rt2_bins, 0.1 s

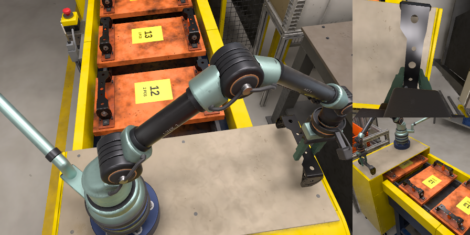R 402 -299 162, 0 0 -100, 71 -70 0, 28. Camera -81 -266 849, 45 39 -81, 61 -79 -4

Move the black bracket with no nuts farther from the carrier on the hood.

0 128 129 124 128 128 128 198
